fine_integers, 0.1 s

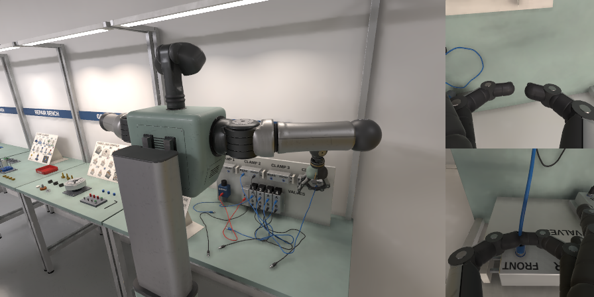R 521 -398 231, 24 2 -97, -13 99 -1, 0, tips 0 -7 128, 23 78 145, 0 4 130, -23 78 145. L 456 431 203, 7 -2 -100, 33 94 0, 11, tips 0 15 129, 23 -103 129, 0 -14 130, -23 -103 129. Base. Camera -586 -535 793, 83 47 -31, 48 -87 -5
52084,-39767,23052,-1844,28948,92,0,0,-741,12786,2303,7771,14533,0,432,12956,-2303,7795,14474,45628,43112,20341,5170,30261,-162,1135,0,1525,12866,2303,-10294,12891,0,-1380,13047,-2303,-10286,12899,0,0,0

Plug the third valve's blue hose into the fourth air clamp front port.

53665,-39493,23523,-1845,28783,141,0,0,326,12114,2303,7706,14528,0,-1365,11684,-2303,7758,14489,45853,43109,20218,5180,30292,-185,1178,0,1547,12884,2303,-10299,12911,0,-1429,13081,-2303,-10272,12887,22,-4,4
